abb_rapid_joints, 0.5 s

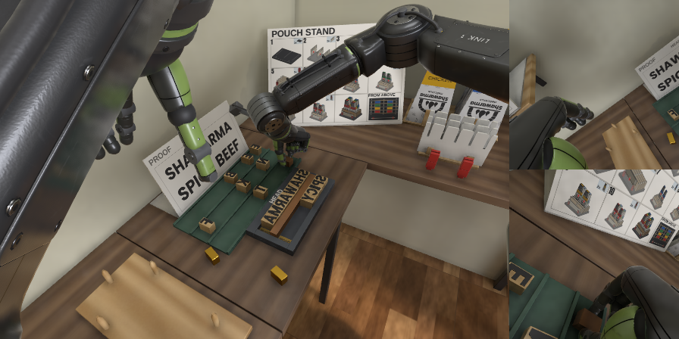R joints 93 34 -116 82 74 -96 145, 523 -306 23, 0 0 -100, -9 -100 0, 6, tips 15 32 124, 15 62 125, 7 44 66, -9 40 58, -21 40 53. L joints 98 32 -55 110 72 -115 67, 448 116 352, 0 0 -100, -100 0 0, 96, tips 15 12 123, 21 -106 124, 4 -106 125, -13 -107 122, -28 -104 102. Torso joints 353. Base. Camera 240 256 514, 44 -63 -64, -85 -52 -7
T_ROB_R: MoveAbsJ [93.0,33.7,-116.1,81.7,74.1,-96.1,145.0], vmax, fine, tool0;
T_ROB_R: g_MoveTo 5.7;
T_ROB_R: Set_thumb [14.9,32.1,124.2];
T_ROB_R: Set_index [15.4,61.8,124.9];
T_ROB_R: Set_middle [6.8,43.7,65.5];
T_ROB_R: Set_ring [-9.4,40.4,58.0];
T_ROB_R: Set_little [-20.9,40.3,52.8];
T_ROB_L: MoveAbsJ [98.5,31.7,-55.5,110.3,72.1,-114.6,67.3], vmax, fine, tool0;
T_ROB_L: g_MoveTo 96.0;
T_ROB_L: Set_thumb [15.0,12.0,123.1];
T_ROB_L: Set_index [21.1,-105.7,124.2];
T_ROB_L: Set_middle [4.0,-106.2,125.3];
T_ROB_L: Set_ring [-12.6,-106.9,121.5];
T_ROB_L: Set_little [-28.2,-104.4,102.2];
Set_torso [352.7];
Set_base [0.0,0.0,0.0];

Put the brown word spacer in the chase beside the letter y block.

T_ROB_R: MoveAbsJ [102.1,30.6,-128.1,82.9,83.2,-90.3,145.9], vmax, fine, tool0;
T_ROB_R: g_MoveTo 0.0;
T_ROB_R: Set_thumb [16.3,49.0,118.9];
T_ROB_R: Set_index [18.3,46.3,119.6];
T_ROB_R: Set_middle [6.8,44.2,63.8];
T_ROB_R: Set_ring [-10.4,41.6,56.6];
T_ROB_R: Set_little [-21.2,41.6,51.1];
T_ROB_L: MoveAbsJ [98.3,31.8,-55.5,110.7,72.0,-114.4,67.4], vmax, fine, tool0;
Set_torso [354.8];
Set_base [0.0,-0.1,0.0];
